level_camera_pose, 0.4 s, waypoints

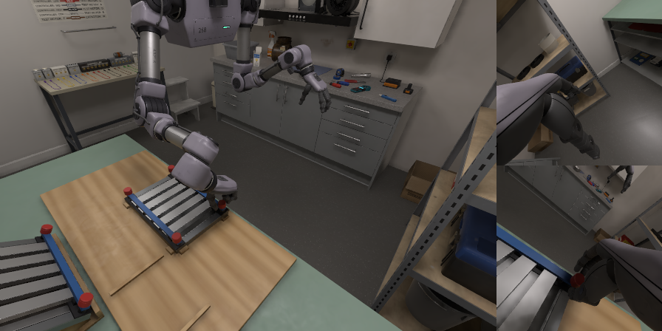R -79 565 557, 0 100 0, 66 0 75, 32, tips 15 23 125, 23 70 125, 5 70 126, -11 40 66, -27 38 59. L 295 421 1024, 0 100 0, -75 0 66, 96, tips 15 12 123, 26 -105 124, 5 -106 125, -16 -106 122, -40 -102 103. Base. Camera 634, 1 60 80, 100 -2 0
R480641389500600500566500575032t500500500i500500500m500500500r500500500l500500500 L574605506500600500425500566096t500500500i500500500m500500500r500500500l500500500 B500500500

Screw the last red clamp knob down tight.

R481641389500600500524500597031
